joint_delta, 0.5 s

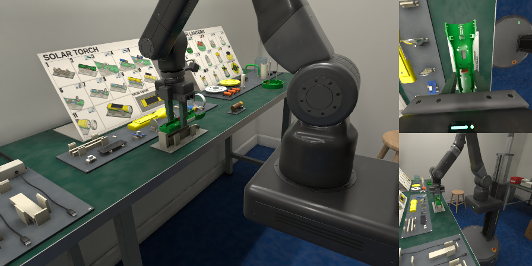R joints -4 35 105 0 40 -83, 462 -40 64, 0 0 -100, -100 6 0, 40. Torso joints 436. Base. Camera -31 561 370, 52 -75 -41, -83 -55 -5

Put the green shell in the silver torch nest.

R502516503500481498490 B500500500
